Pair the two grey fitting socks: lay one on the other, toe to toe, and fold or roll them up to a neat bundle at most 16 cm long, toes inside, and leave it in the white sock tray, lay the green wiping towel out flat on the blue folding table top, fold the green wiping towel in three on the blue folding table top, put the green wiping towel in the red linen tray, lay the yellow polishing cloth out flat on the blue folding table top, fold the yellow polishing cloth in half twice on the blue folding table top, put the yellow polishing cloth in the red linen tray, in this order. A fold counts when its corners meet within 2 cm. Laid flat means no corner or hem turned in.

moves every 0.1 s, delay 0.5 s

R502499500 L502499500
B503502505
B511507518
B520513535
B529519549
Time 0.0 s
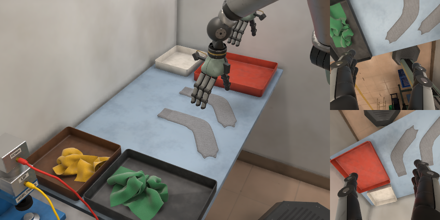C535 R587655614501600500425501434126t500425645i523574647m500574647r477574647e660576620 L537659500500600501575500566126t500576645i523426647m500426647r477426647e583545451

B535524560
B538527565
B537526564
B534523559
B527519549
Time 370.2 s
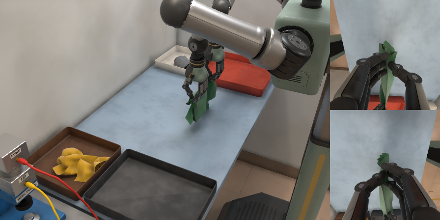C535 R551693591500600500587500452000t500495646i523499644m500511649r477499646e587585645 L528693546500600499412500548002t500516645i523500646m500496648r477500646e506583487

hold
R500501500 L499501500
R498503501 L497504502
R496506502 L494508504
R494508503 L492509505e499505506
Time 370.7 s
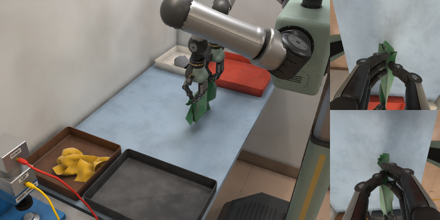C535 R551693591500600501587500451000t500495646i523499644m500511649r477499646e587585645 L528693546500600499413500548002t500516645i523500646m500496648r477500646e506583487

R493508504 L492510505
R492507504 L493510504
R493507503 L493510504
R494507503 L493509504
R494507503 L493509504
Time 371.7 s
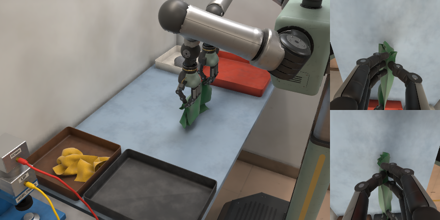C535 R544700594500600501587500451000t500495646i523499644m500511649r477499646e584591644 L520702550500600499412500548002t500516645i523500646m500496648r477500646e505589491

R494506503m500487495 L493510503
R494506503 L493510503
R493506503 L493510504
R493506503 L494510504
R493506503 L494510504e500506508
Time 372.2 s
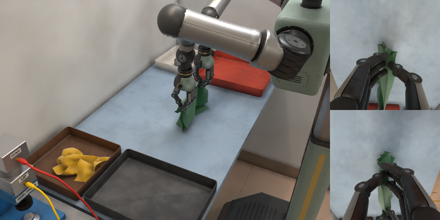C535 R540704596500600501587500451000t500495646i523499644m500511649r477498645e582594643 L516707553500600499412500548002t500516645i523500646m500496648r477501646e504593494

R493506504 L493509504
R493505504500500501500 L493510504
R493505504 L493510505
R493506505 L492510505
R493506505 L492510504
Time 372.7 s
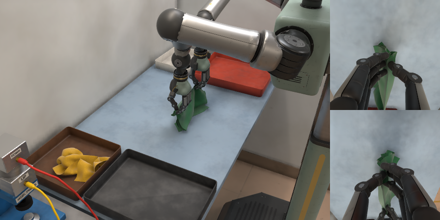C535 R536708598500600501587500451000t500495646i523499644m500511649r477498645e580596642 L512713555500600499412500548002t500516645i523500646m500496648r477501646e504597497

R492505504e495502495 L493509503
R491504503 L492508504
R491504504 L492509504
R492505504 L493510504
R492504504 L492509505
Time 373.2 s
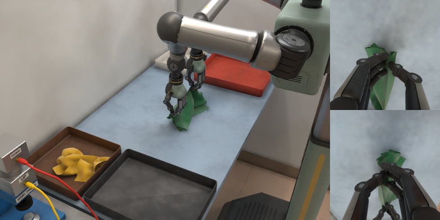C535 R531712601499600500587501451000t500495646i523499644m500511649r477498645e578599642 L507719558500600499412500548002t500516645i523500646m500496648r477501646e504602500

R492504504 L492508506e500513505
R494503503 L494507504
R496502502 L496505503e500511503
R498500501
hold
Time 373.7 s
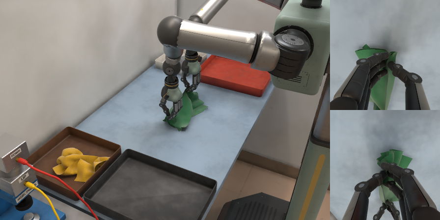C535 R526714603499600500587501451000t500495646i523499644m500511649r477498645e576600639 L503725560500600499412500548002t500516645i523500646m500496648r477501646e504606503

R501499500
L500499499
hold
hold
R500499499
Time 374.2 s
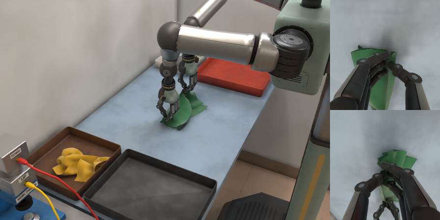C535 R524716604499600501587501451000t500495646i523499644m500511649r477498645e575601639 L501727562500600499413500548002t500516645i523500646m500496648r477501646e504610504

R500499498 L500500498
hold
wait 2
Lt500497499i500498500m500504498r500499500
Lt500502500i500489501m500494499r500489501
Lt500509500i500479501m500485499r500483501
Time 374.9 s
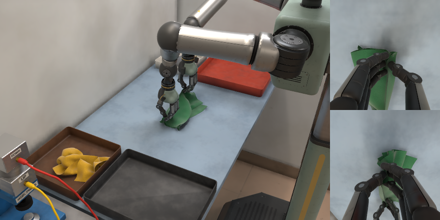C535 R523716604499600501587501451000t500495646i523499644m500511649r477498645e575602638 L500727562500600499412500548002t500516645i523500646m500496648r477501646e504610504

Lt500511500i500479500m500481498r500478500
Li500483500m500483499r500482500
Li500491500
Lm500495500
hold
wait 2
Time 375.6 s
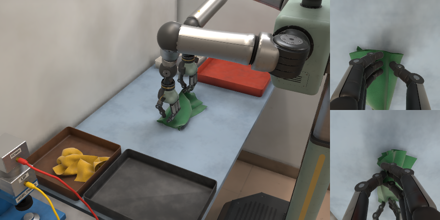C535 R523716604499600501587501451000t500495646i523499644m500511649r477496645e575602638 L500727562500600499412500548027t500524645i523479646m500480646r477481646e504610504

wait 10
L501496499
L500493498
L499491497
L500490497
L500488497
L500488497
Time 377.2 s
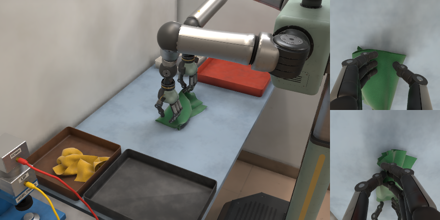C535 R523716604499600500587501451000t500495646i523499644m500511649r477496644e575602638 L500727562500600499412500548034t500527645i523475646m500475646r477475647e504609504

L500489497
L501493498
L501496499
hold
hold
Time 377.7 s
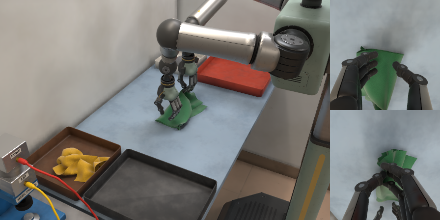C535 R523716604499600501587501451000t500495646i523499644m500511649r477496644e575602638 L499721560500600499412500548034t500527645i523475646m500475646r477475647e503606501

hold
L502499499501500501500
L504498497501500502500
L506497497501500503500
L507497497502500503500
L507497497502500503500
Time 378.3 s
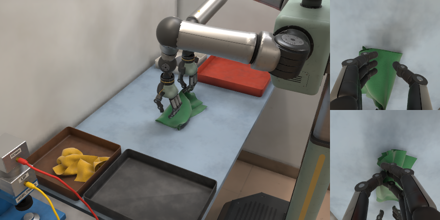C535 R523716604499600501587501451000t500495646i523499644m500511649r477496644e575602638 L499720560500600499412500548034t500527645i523475646m500475646r477475647e503605500

L506497497502500503500
L506498497502500503500
L506498497502500503500
L506498497501500503500
L506498497501500503500
